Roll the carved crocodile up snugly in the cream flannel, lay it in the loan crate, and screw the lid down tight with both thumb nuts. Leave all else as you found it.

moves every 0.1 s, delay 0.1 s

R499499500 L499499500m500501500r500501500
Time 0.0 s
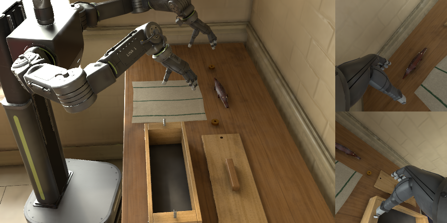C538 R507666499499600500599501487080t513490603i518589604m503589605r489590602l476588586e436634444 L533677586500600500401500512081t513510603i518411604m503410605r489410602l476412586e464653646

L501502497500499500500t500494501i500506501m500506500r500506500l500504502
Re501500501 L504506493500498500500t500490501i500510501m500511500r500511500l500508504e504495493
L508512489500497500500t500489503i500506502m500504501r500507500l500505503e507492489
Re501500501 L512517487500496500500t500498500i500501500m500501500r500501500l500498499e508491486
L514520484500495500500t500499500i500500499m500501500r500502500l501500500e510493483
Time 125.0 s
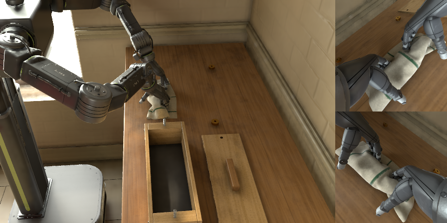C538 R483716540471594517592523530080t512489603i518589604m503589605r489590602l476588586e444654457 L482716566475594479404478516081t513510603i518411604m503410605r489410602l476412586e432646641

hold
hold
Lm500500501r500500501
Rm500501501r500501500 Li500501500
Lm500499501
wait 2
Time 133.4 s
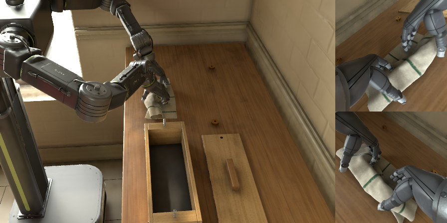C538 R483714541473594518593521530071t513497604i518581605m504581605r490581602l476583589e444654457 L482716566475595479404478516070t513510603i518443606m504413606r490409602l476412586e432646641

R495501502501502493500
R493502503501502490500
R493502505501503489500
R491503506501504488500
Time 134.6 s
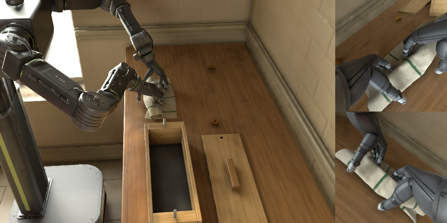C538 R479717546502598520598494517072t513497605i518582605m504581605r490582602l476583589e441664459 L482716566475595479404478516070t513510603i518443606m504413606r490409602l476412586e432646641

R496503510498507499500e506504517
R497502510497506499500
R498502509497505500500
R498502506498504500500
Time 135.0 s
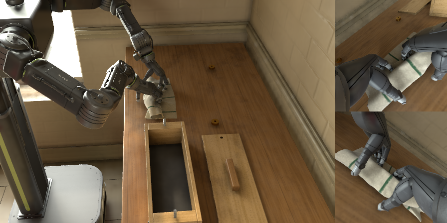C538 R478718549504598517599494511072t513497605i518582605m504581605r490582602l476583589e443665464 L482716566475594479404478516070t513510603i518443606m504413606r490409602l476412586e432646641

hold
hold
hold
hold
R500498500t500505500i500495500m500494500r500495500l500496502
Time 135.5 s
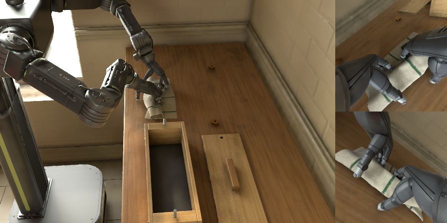C538 R478719550504598517599494508072t513497605i518582605m504581605r490582602l476583589e443666466 L482716566475595479404478516070t513510603i518443606m504413606r490409602l476412586e432646641

hold
Ri500495500m500494500r500495500l500496502
R500498499t500504500i500495500m500495500r500495500l501496502
Rt500505500i500495500m500495500r500495500l501495501
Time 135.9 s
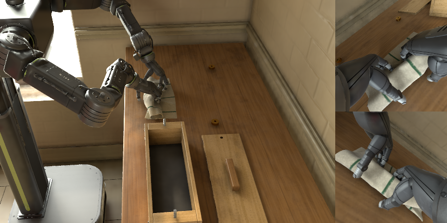C538 R478718550504599517599494508060t513502605i518575605m504574605r490576602l477578591e443665466 L482716566475594479404478516070t513510603i518443606m504413606r490409602l476412586e432646641

Ri500495500m500495500r500495500
Rt500504500i500495500m500495500r500495500l500494500
Rt500504500i500495500m500495500r500495500l499495500 Li500505499
Rt500504500i500495500m500495500r500495500l499495500
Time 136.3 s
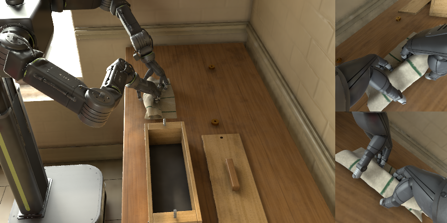C538 R478718550504598517599494509048t513507605i518569605m504568605r490570602l477570592e443665466 L482716566475594479404478516069t513510603i518443606m504413606r490409602l476412586e432646641

Rt500504500i500495500m500496500r500495500l500495500
Rt500504500i500495500m500496500r500495500l500494500
Rt500504500i500495500m500496500r500495500l500494500
Rt500504500i500495500m500496500r500495500l500495500
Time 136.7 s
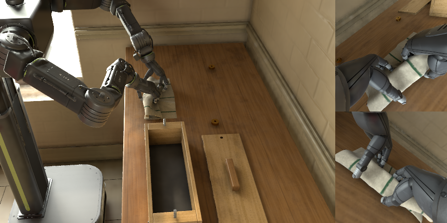C538 R478718550504598517599494508039t513511605i518564605m504562605r490564602l477563592e443665466 L482716566475594479404478516069t513510603i519444606m504414606r490409602l476412586e432646641

Rt500505500i500495500m500496500r500495500l500495500
Rt500505500i500495500m500496501r500495500l500495500
Rt500506500i500494500m500496501r500495500l500495500
Rt500505500i500494500m500495500r500495500l500495500
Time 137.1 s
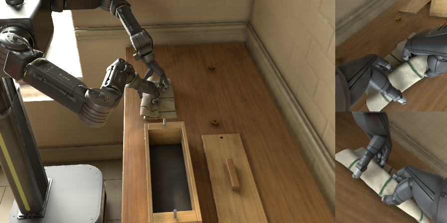C538 R478718550504598517599494508031t512515605i518561606m504558606r490557602l477557592e443665466 L482716566475594479404478516069t513510603i519444606m504414606r490409602l476412586e432646641

Rt500506500i500493500m500494500r500495500l500495500
Rt500507499i500492499m499494499r500495500l500495500 Li500504499
Rt500505500i500497499m499494500r500495500l500495500
Rt500503499m500494499r500495500l500495500
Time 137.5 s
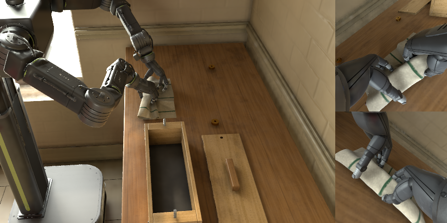C538 R478718550505598517599494508027t513516605i518559606m503553606r490551602l477551592e443665466 L482716566475594479404478516068t513510603i519445606m504414606r490409602l476412586e432646641

Rm500493499r500495500l500495500
Rm500492499r500495500l500495500
Rr500495500l500495500
Rm501492499r500495500l500495500
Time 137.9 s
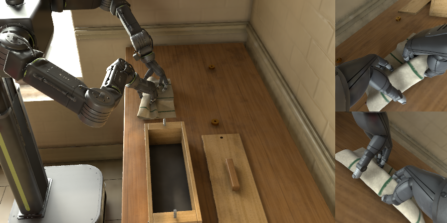C538 R478718550504598517599494508026t513515605i518558606m502549607r490546602l476545592e443665466 L482716566475594479404478516068t513510603i519445606m504414606r490409602l476412586e432646641

Rt500508499i500497499m501496498r500501500l501503500
Rt500513498i500494499m501495497r500501500
Rt501517497i500492498m500494496
Rt500512498i500494499m500495497
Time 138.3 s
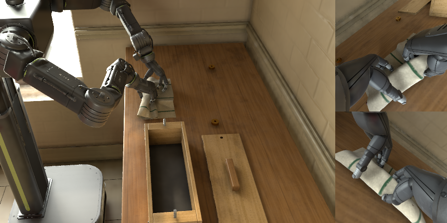C538 R478718550504598517599494508022t513518604i518557605m503548606r489545602l477547592e443665466 L482716566475594479404478516068t513510603i519445606m504414606r490409602l476412586e432646641

Rt500508499i500496499m500496498 Li499504500
Ri499495499r500499500l500499500
Rm501497499
R499499500 Li500506498
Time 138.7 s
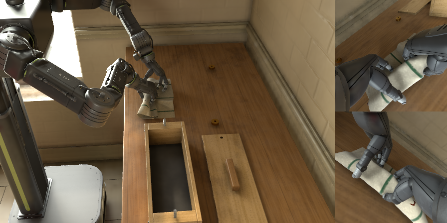C538 R478718550504599517599494508019t513520604i517557605m503546605r489545603l477547592e443665466 L482716566475594479404478516068t513510603i518446607m504414606r490409602l476412586e432646641

Rt500507499m500496499
hold
Rt500508499i500495499
Rr500499500l500499500 Li499504499
Lt500496501i500497500m499504499r500506501l500504502
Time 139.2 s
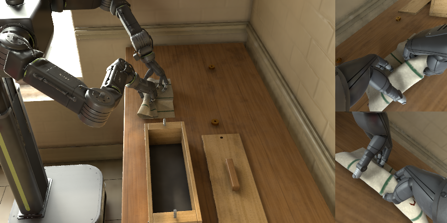C538 R478718550505598517599494508018t513520605i517556605m503546606r489544603l477546592e443665466 L482716566475594479404478516067t513510603i519447606m504415606r490409602l476412586e432646641

Rt500504499i500499500m500502500r500505501l498504501 L499498500t500495501i498464498m499502499r500506500
Rt500491501i500511502m500513502r499516502l498516502 L500493501501499502500t500501500i498455494m499495499r500499500l500499499
Rt500480501i500522501m500530501r500532501l498531499 L501486503501498503500i498467494m499492499
Rt500477499i500523499m501531499r500532499l499527497 L502482505502498503500i500491497l501498499
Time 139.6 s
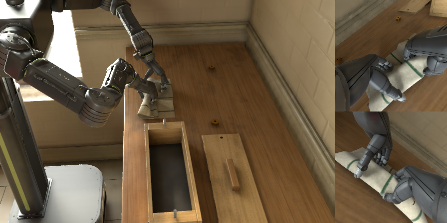C538 R478718550504599517599494508038t513512606i517567607m503559608r489560605l475562594e443665466 L482715567473594479404476515081t513510604i517406602m503412605r490411602l476414586e432645641

Rt500485499l501515497 L502481506502497503500i501504502m500498500
Rm500510498l502508497 L501483507502497504500
Rr500503499 L500486508503496504500l500499500
Rl501505498 L499488509503495504500i500502501
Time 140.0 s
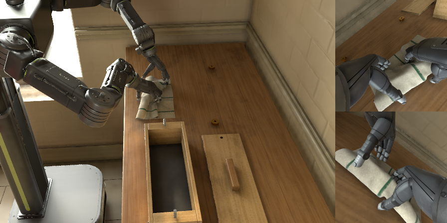C538 R478718550504599517599494509071t512497605i517582605m503581605r489582603l476581589e443665466 L483709570470593481405472510081t513511603i518410604m503410605r490410602l477413586e432642642

Rm500501500 L497489511504494504500
L495489514504493505500
L493490516505492505500
R498499499500499501500 L490491517505491505500
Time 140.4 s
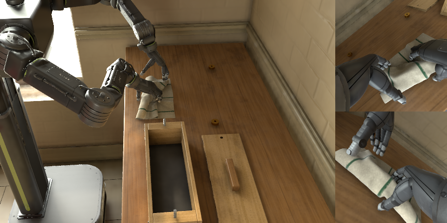C538 R478718550504598517599494508072t512497605i517582605m503582605r489582602l477582589e443665466 L482706573467593482406467503081t513511603i518411604m503410605r490410602l477413586e432640643

L488492518505491505500
R499499498499499502500 L487492520505491505500
R500499498499499503500 L487494521505491506500
R500499498499498503500 L486495520505491506500e494491508
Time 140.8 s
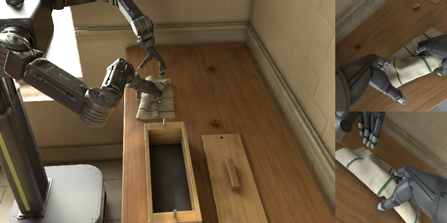C538 R478718550502599516599496510072t512497605i517582605m503582605r489582602l477582589e443665465 L478704580464592483408462491081t513511603i518411604m503410605r490410602l477413586e429637646

R499499499499498503500 L487497519504491506500
R498499498500498504500 L488498518504491505500
R498499498500498504500 L488500518504492505500
R499499498500498504500 L489501517504493505500e496494505
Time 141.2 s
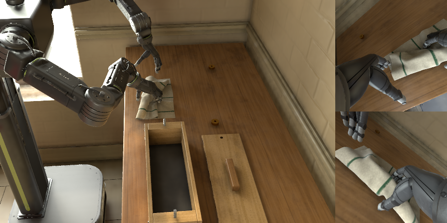C538 R478718549497599516599501512072t512497605i517582605m503582605r489582602l477582589e444664465 L474703587460590484412457479081t513511603i518411604m503410605r490410602l477413586e427635649

R499499498499498503500 L490503516504493505500e497492504
R500499498499499503500 L492506515503494504500e498492503
R499499498499499503500 L493507514503494504500e498495503
L493507513502495503500e497498503
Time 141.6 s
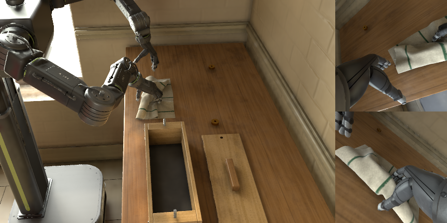C538 R478718549494599515599504513072t512497605i517582605m503582605r489582602l477582589e444663464 L472704591457589484416454472081t513511603i518411604m503410605r490410602l477413586e426633650

R498500499500499502500 L494505509502496502500
L496502505
R499500500
hold
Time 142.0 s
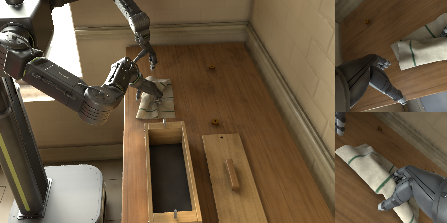C538 R478718548492599515599506514072t512497605i517582605m503582605r489582602l477582589e444662464 L470706593456588483418453469081t513511603i518411604m503410605r490410602l477413586e425633651

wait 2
R499501499
R499502499
R499503499
hold
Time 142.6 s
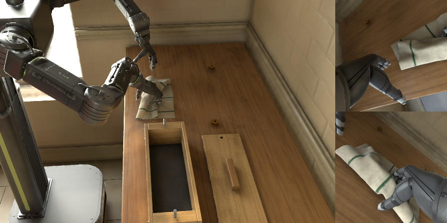C538 R478719548492599515599506514072t512497605i517582605m503582605r489582602l477582589e444663464 L470706593456588484417453469081t513511603i518411604m503410605r490410602l477413586e425633651

R499502500
R499502500
hold
R499501499500500500500
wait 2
R499501500m500500501 L499502499
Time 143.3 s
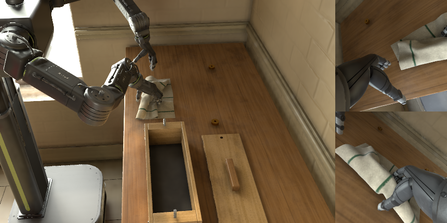C538 R478719548493599515599505514072t512497605i517582605m503582605r489582602l477582589e444663464 L470706593456588484417453469081t513511603i518411604m503410605r490410602l477413586e425633651

L500504498
L500507497
L500508497
L500509496
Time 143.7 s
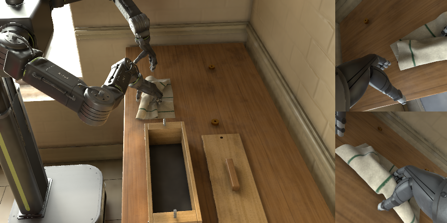C538 R478719548493599515599505514072t512497605i517582605m503582605r489582602l477582589e444663464 L471708593456588484417453469081t513511603i518411604m503410605r490410602l477413586e426634650

L500509496
L500509497
L501507498
L500505498
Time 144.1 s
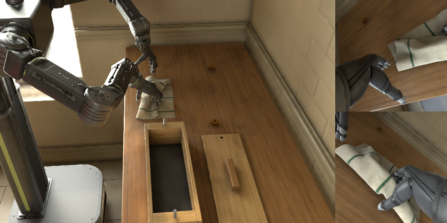C538 R478719549493599515599505514072t512497605i517582605m503581605r489582602l477582589e444663464 L471711592456588484418453469081t513511603i518411604m503410605r490410602l477413586e427635649

L500502499
Rm501500500
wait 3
Rm500501501 L499499499
L499499497
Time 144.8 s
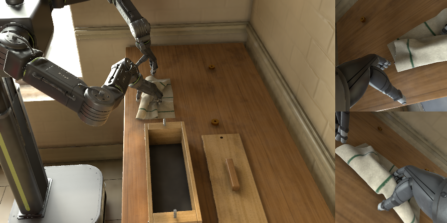C538 R478719548493599515599505514072t512497605i517582605m504582605r489582602l477582589e444663464 L471711592456588484417453469081t513511603i518411604m503410605r490410602l477413586e427636649

L498499495
L498499494
L498500494
L498499494
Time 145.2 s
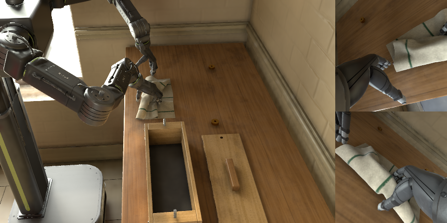C538 R478719548493599515599505514072t512497605i517582605m504582605r489582602l477582589e444663464 L471711590456588484417453469081t513511603i518411604m503410605r490410602l477413586e428636648

L498499493
L497500492
Rm500501500 L498501491
L498500491
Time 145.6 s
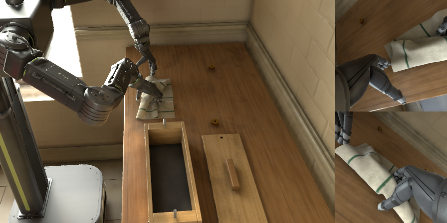C538 R478719549493599515599505514072t512497605i517582605m504582605r489582602l477582589e444663464 L470711588456588484417453469081t513511603i517411604m503410605r490410602l477413586e429636647

Rm499501500 L499499492
L499499493
L498499495
R499500499
